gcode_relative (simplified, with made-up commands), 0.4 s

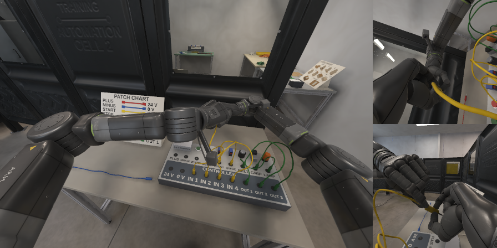R 506 -96 1078, -52 65 -56, 31 75 58, 0, tips 17 35 106, 19 55 108, 6 45 62, -10 43 56, -22 42 51. L 480 -107 1104, 66 -10 -74, -32 86 -40, 5, tips 15 -32 123, 16 -61 124, 7 -43 73, -10 -40 65, -21 -39 59. Base. Head 0 34. Camera 108 -2 1383, 79 0 -61, 0 -100 0

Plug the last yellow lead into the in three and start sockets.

T1 G91 G1 X0.0 Y0.0 Z0.0 A0.0 B0.0 C0.0 S0.0
T2 G91 G1 X0.5 Y0.0 Z-0.3 A0.0 B0.0 C0.0 S7.8
T2 M100 (thumb) 0.0 7.1 2.3
T2 M100 (index) -0.8 -7.8 2.3
T2 M100 (middle) 0.0 -0.5 2.4
T2 M100 (ring) 0.1 -0.6 2.1
T2 M100 (little) 0.5 0.4 1.7
